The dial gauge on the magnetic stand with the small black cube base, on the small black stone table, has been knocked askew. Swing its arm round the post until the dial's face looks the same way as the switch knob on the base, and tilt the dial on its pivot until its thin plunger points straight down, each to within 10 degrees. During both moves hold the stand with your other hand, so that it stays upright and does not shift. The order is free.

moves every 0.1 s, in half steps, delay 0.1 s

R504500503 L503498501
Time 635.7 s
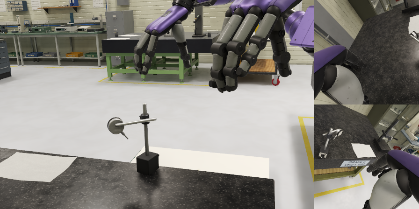C517 R508557581500600500410500455168t526482716i537682718m507683719r478684713l451681680e632491680 L556538437500600500589500545168t526518716i537318718m507317719r478316713l451319680e634514355

hold
Li502500500m501500500r500518502l500504502
Li503500500m502500500r501572489l503539511
Li504500500m503500500r503603448l510593492
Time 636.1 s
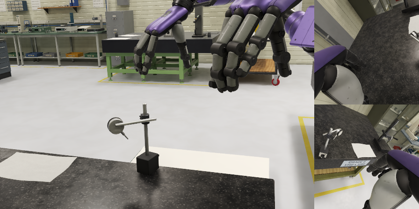C517 R508557581500600500411500455168t526482716i537682718m507683719r478684713l451681680e632491680 L556538437500600500589500545168t526518716i538318718m507317719r478327714l451322682e634514355

Lm503500500r504588407l513606444
Lr504541418l508566419
Ll503519435
Ll500499477
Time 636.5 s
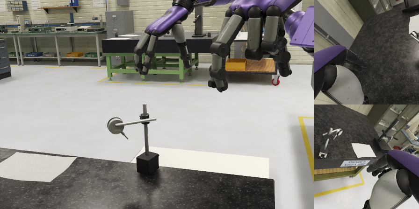C517 R509558581500600500411500455168t526482716i537682718m507683719r478684713l451681680e632491680 L556538437500600500589500545168t526519716i541318718m511317719r482430622l463433620e634514355

Lr500500497l501500497
Ri499500500m500497500 Ll501500497
Ri496500500m500466497r500482502l500496502 Ll501500497
Ri493500499m501423474r501428488l503461511 Ll501500497
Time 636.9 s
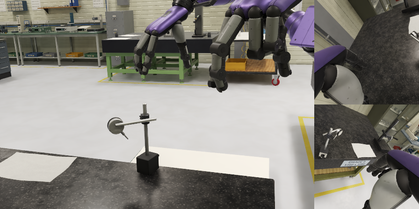C517 R509558581500600500411500455168t526482716i536682718m507681719r478684713l451681680e632491680 L556538437500600500589500545168t526519716i541318718m511317719r482430616l463432608e634514355

Ri491500499m503405433r503397448l510407492 Ll500500498
Rm503431425r504412407l513394444
Rm503471446r503459419l509431421
Rr502492457l503480437
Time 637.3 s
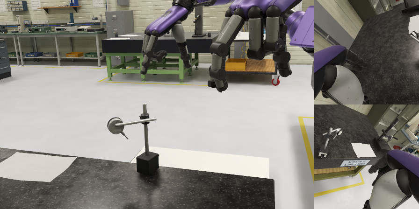C517 R509557581500600500410500456123t526481716i527682717m510579648r482571641l462572651e632491680 L556538437500600500589500545168t526519716i541318718m511317719r483430616l462432605e634514355

R504498503m501498489l500500475
Rm500500492r501500497l500503492
Rr500501497l501502495
R502498499t500502501i500498501 L504500503i500501501
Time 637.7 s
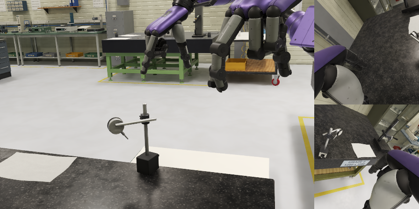C517 R509558581500600500411500455122t526481716i527682717m511576631r483570617l462568608e632491680 L556538437500600500589500545168t526519716i541318718m511317719r483430616l462432605e634514354

R492502486498502496500 L502514512495506503500t500498501m500501500e503500494
R482506471497504490500t500503501i500496502e403526477 L497532524489512506500t500497501i500504501m500503500e507484492
R478508464499502489500t500504501e389540476 L496540530485514506500t500495501i500504501r500499499l501499498e509480495
R478508469497502490500e403530473 L496536530487514505500t500499500i501500500r500499500l501500499e506482499
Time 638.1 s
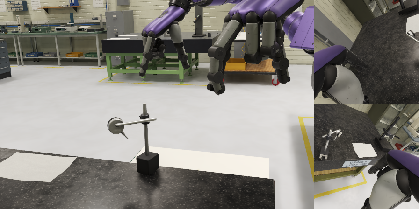C517 R506558576505600499410504457118t527484717i527679718m511576630r483571615l463569605e625493679 L555543440498600494592504540168t526517717i541324720m511319719r483430616l462432605e635511354

R484506470496502493500 L500528530491512505500t500499500m500502500e506482499
R487502468495502496500t500503500i500497500e444468460 L502526529492512507500t500498500m500503500e506484499
R483502464495504496500t500505501i500496501m500500499l500500499e453438448 L497532531490514507500t500495501m500501500r500500499e505478502
R478504460493504495500t500502500i500499500m501500500e457422437 L492538536489516506500t500489503i499500500m500504501r500500497l500499497e507466510
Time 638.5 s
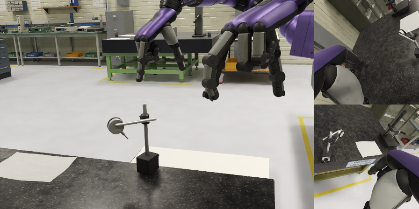C517 R502560569514599499410512458110t527488718i527673720m511576630r483571615l463569605e612493674 L554550445493599485595511530165t527513717i542324720m511322719r483429616l463432604e636504356

R476506456493504495500t500505501i500502500m500500499r500500499e455422429 L492540539488516507500t500499500i500500499m500503500r500501500l501500500e507460517
R474506453493506495500t500502500i500504498m500500501r500500501e450424420 L492540543486518508500t500499500i500500499m500505500r500500501l500500501e499476523
R469504447490506494500i500502498r500500501e446424409 L490546549484520509500e486502528
R464504438490508494500t500503500i500499499e438436404 L486554553482520510500t500497500i501501498m500504500e477520533
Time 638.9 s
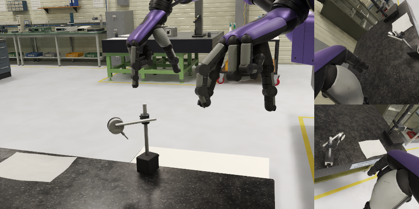C517 R497561559523597497410520460105t527493718i527671720m511576630r483571615l462569604e605476660 L551559453487596475597518517155t527509718i541330722m511326719r483430615l463432604e637494362

R459506433492508493500t499500500i499499500e426460406 L482560562481524511500t500495501i501492498m500502500r500500499l501500499e472528540
R460508431492508493500t500506501i500493502m500500497r500500498l501500498e419482410 L478562569479526511500t500501499i500490497m500501500l501500500e469530548
R459506429492508493500t500503500i500495500m500500499r499500500l501500500e418494412 L475562571478526510500t500498499i500500498m500504500r499500500e466542550
R460504426492508493500t500508499i500494499e420502412 L472564570478524510500i500509499m500505500r500500501e456586544
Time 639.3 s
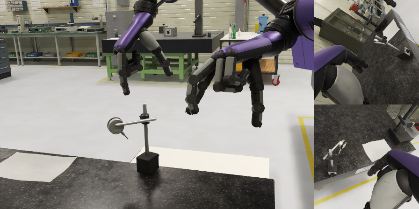C517 R489563544534594493412529463100t526495719i526668721m511576629r483570615l463569603e593466642 L545572465476589462597525497156t527507718i542321720m511328719r483430615l463432604e632495374

R461506424492508493500t499500500i500501500r499500500e421506409 L467564568478526510500t500495500i500509499e453626535
R461510421492508493500t500498499i500501499m500500501r501500500e422518411 L464566567478526510500t500494500i500510499m500505500e456644533
R462508423492506493500t500503500i500496500r501500500e419538421 L459564568477526512500t499494500i500506500m500505500e465644533
R464506426492506493500t500509499i500491499e416556430 L459562568477526512500t499495500i500506500m500505500e474642532
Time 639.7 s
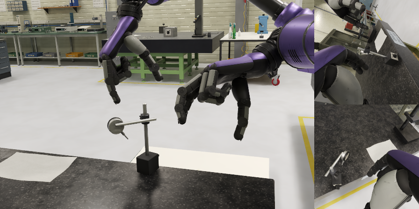C517 R480565527542590489413536466097t526497718i527665720m511576630r483570615l463569604e579466626 L536584478465580452593526475139t527501718i541336719m511335719r483430616l463432604e623514387

R461506428492508493500t500511500i500490500e417566431 L457560564476526511500t500495500i500505500m500505500e484636529
R460510426492506493500t500505501m500500498r499500499l500500499e416572425 L455558559476528511500t500495500i500506500m500505500e492634527
R461510424492506493500t500501500i500499500m500500501r499500500l500499500e418574417 L450558555477528512500t500495500i500506500m500505500e500630521
R461512424493506490500t500507500i500493500m500500501e426566401 L448556551477528512500t500495500i500506500m500505500e505628518
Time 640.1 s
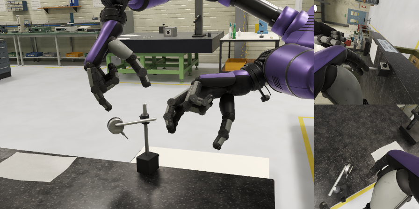C517 R472567511549586485416543467082t526508718i527655720m511576629r483570615l463569604e564477614 L525596491453568444586523454127t526495718i541343719m511341719r483430616l463432604e618540398

R463512424493506490500t500508499i500495500m500500501l501500501e435556389 L442556545476528511500t500495500i500506500m500505500e513626516
R466512425493506490500t500510500i500488500e442558388 L440552540478528510500t500495500i500506500m500505500e516608512
R469512435493506492500t500510500i500489500e448560392 L441548530481526511500t500495500i500505500m500505500e515582506
R472514449494506494500t500504500i500495500m500500499r500500499l500500499e455562397 L449538523485524510500t500495500i500504500m501505500e514566497
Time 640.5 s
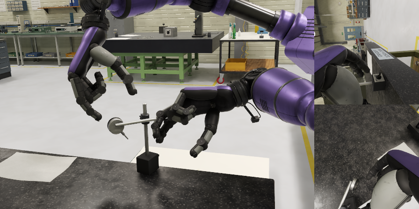C517 R464569495557580480419550469068t527517718i527646720m511576630r482570616l463568604e553487596 L512607500441556441577514437114t526489718i541350719m511347719r483430616l463432604e620562407

R478514464494506494500t500498500i500499500m500500499r501500500l501500500e459568413 L462528514489520508500t500495500m501505500e509544488
R487514475495504496500t500504500i500495500m500500501l501500500e465570432 L475516509494516506500i500503500m500502500r500500499
R494508489t500510500i500495500m500500501 L489506504t500489500i500506500m500505499r500499496l500499496
Ri500495500r499500500 Lt500499500i500501500m500501500r500500499l501500500
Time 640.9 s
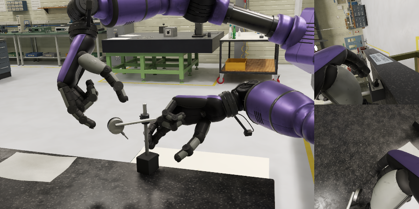C517 R459572488561576477422554469061t527521718i527640720m511576630r483570616l463568604e547497585 L503612503434548442569510429105t526483718i541354719m511352719r483430616l463432604e621569410

Rt500504500i500496500r499500500 Li500499500m500501500r500500501l500500501
Rt500501500m500500499
Rt500512498i501486498m500500496r500501496l500501497 Ll500500501
Rt499500500i500499500m500500499r500501500l499500500
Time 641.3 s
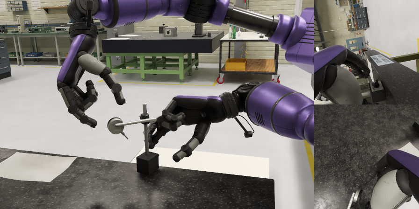C517 R459572488560576476421553469051t527528718i527634720m511576630r482570616l463568604e546497585 L503612503433548444568511428102t526482718i541354719m511354719r483430616l462432604e621570408

R506496503t499499500i499502500m500500501r500500501l500500501 L504498503
hold
Rt500499500
hold
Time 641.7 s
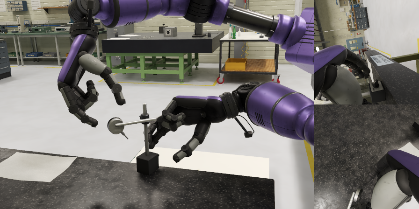C517 R459572488560576476421553469049t526530718i526634719m511576630r483570616l463568605e547497586 L503612503433548444568511428103t526483718i541354719m511354719r483430616l462432604e621570408

hold
R516514496t500502500i500499500 L487508489t500498500i500502500m500502500
R527530492t500506500i500497500m500500499r500500499l501500499 L471516477t500490500i500509500m500509500e509532491
R532542492t501514499i501488499m500500496r500500496l501500496 L462524468t500496500i500502500m500501500e510534485
R528538494t500501500i500499500m500500501r500499500l501500500 L463526470t501489499i500505500m500504499r500499496l501499496e506522485
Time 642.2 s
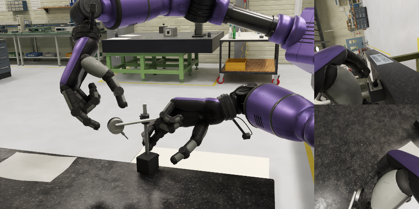C517 R461575487560576476421553469046t526532718i526633719m511576630r483570616l463568605e547497588 L500614501433548444569511428098t526480718i541357719m511356719r483430616l462432604e622572408

R526528497t500507499i500493499m500500499r500500499l500500499 L469520476t500496500i500505500m500505500r499500500l501500500
R521518500t499495501i499502501m500500503r500500502l500500502 L479514482t500498500i500505500m500506500r500500501
R512506500m500500501 L490506490t500492500i500505500m500505500r500500499l501500500
L498502496t500498500m500502500r500500501l500500501
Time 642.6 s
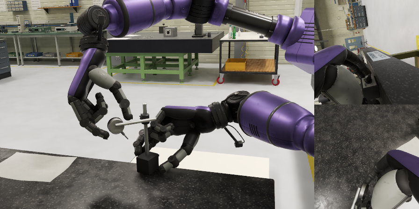C517 R466583486560576476421553469036t526539717i527627719m511576629r483570614l463568603e547498593 L493619495434549443569510428083t527472717i541364719m511363719r482430615l463432604e622574407

L503498501501502502500t500497500i500504500m500505500
Rt500507500i500494500 Lt500495500i500508500m500508500
Lt500490500i500511500m500512500
Ri500493500 Lt500490500i500511500m500512500
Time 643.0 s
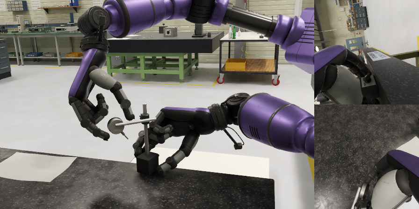C517 R466583486560576476421553469040t526536718i526628720m511576630r483570615l463568604e547498593 L493620495432548444568511428074t527468717i541369719m511368719r483430616l462432605e622575405

Lt500491500i500509500m500510500
Lt500502500i500501500m500500499r500500499
Lt500495499i499503499m500503498r500500496l501500497
Lt501486497i499507498m500507497r500500495l501499495
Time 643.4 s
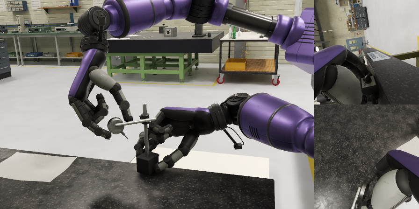C517 R466583486560576476421553469031t526542718i527622720m511576630r483570615l463568604e547498593 L492620495432548444568512427054t527457717i542377720m511377720r483430616l462432605e622575406

Lt502476494i499512497m499512496r500500495
Lr500500495l501499496
Lt501480495i499515497m499514496r500499495l501499496
Rt501506500i500494500 Lm500514497r500499495l501499496
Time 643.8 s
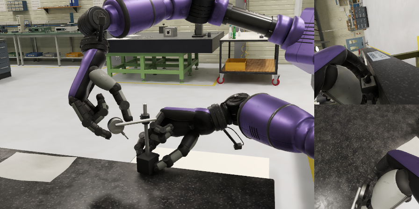C517 R466583486560576476421553469031t526542718i527622720m511576630r483570615l463568604e547498593 L492620495432548444568511428046t527451716i541379719m511379718r483430610l463431599e622575405

Rt501505499i500494499m500500499 Lr500499495l501499496
Rt501514497i501486497m500500496r500501496l501500497 Li498513498r500499495l500499496
Rt500503499i500495499m500501500r500501500l501500500 Lr499499495l500499496
Rt501508499i501489498m500500498r500500497l501500498 Lr499499495l500499496
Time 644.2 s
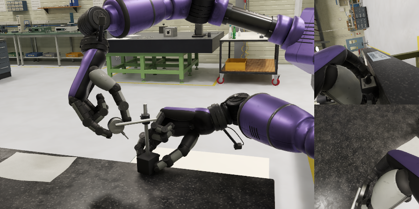C517 R466583486560576476421553469023t526548717i527618720m511576628r483570615l463568604e547498593 L492620495432548444568512427046t527452716i542381719m511380719r483429604l463429594e622575405

Rt502517496i502480495m500500495r500501495l501501496
Rt503525493i504472492r500500495 Li499512497r500498497l500498498
Rt503525493i504472492m500500494r500500495l501501496
Rt503526493i504472492m500500495r500501495l501501496
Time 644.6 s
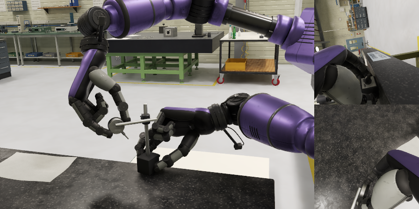C517 R466583486560576476421553469021t526550717i527617719m511576623r483571609l463569599e547498593 L492620495432548445568512427046t527452716i541381719m511380719r483428599l462428590e623575405

R504496503499504503500m500500495l501501496 Lt502478494r499497499
R503496505499506503500m500500495r499501495l500501496
R503494510498508505500m500500495r499501495l500501496
R501494511497510506500t503525493m500500495r499501495l500501496
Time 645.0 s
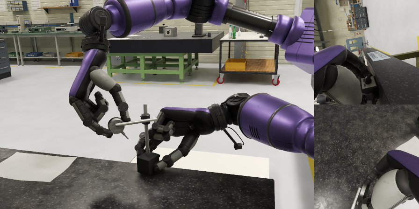C517 R466583486559577475420552471020t526550717i527617719m512576617r483572604l463571594e548497594 L492620495432548444568512427046t527452716i541381719m511380719r482425598l461426589e623575405

R502494517498514508500m500501495l500501496
R505494522497518511500r500502497l500501497
R505492527497524515500m500502497l500501498
R506492531496526518500r499503498
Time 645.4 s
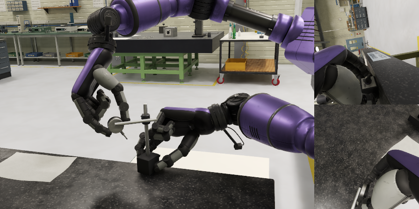C517 R466583488552579468415547478020t526550717i527617719m512577611r483572599l462572590e552494603 L492620495432548445568512427046t527452716i541381719m511381719r482425598l461426589e623575405

R507492533499528519500
R507492533499530519500
R508492532502530520500
R510492531503528519500
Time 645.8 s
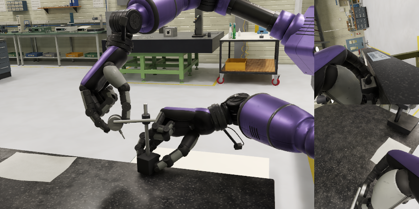C517 R465583494532584456406534496021t526550717i527617719m512579609r482575598l461573589e561486617 L492620495432548444568511427045t527453716i541381719m511381719r482425598l461426589e622575405

R514490529505528518500e519452481
R515492528507528517500e510464476
R517492527510530518500e502476474
R516494525511530517500e491490471
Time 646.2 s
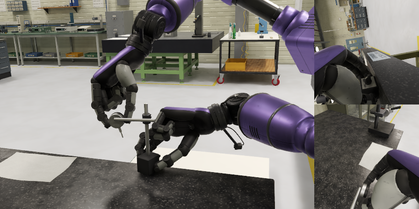C517 R466583499509587451404520518021t526550717i527616719m512579609r482575598l461573589e570475622 L492620495432548444568511427045t526452716i541381719m511381719r482425598l461426589e622575406

R517494523510528515500e485498467
R517494523511528512500e478502464
R517496523511526512500e475498454 Lt504478494
R517496518510524510500e471502452
